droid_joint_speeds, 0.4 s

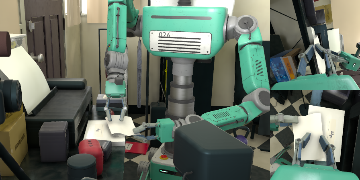R joints 125 -11 12 95 -36 1 31, 610 -98 54, 45 20 -87, 35 -94 -3, 30. L joints 35 18 125 76 -30 -11 -22, 630 -10 17, 60 -80 0, 1 0 100, 3. Torso joints 230. Base. Camera 1575 359 448, -90 -36 -26, -37 93 1

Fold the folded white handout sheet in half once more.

[-0.15, 0.12, -0.10, 0.08, -0.33, 0.61, -0.41, 0.74, 0.00, 0.01, 0.00, 0.01, 0.00, 0.00, 0.00, 1.00, 0.000, 0.000, 0.000, 0.000]
